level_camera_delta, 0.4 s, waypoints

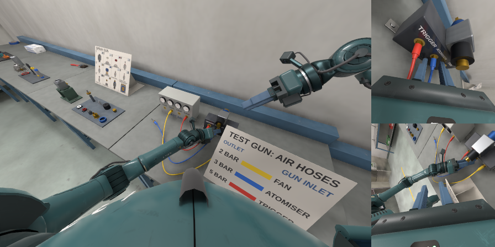R 192 240 299, -71 69 14, 65 57 50, 29. L 163 518 423, 77 40 50, 60 -72 -35, 29. Base. Head 3 47. Camera 574, 0 73 68, 100 0 0

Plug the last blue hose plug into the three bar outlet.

R500500500 L500500500 B500500500 E500500
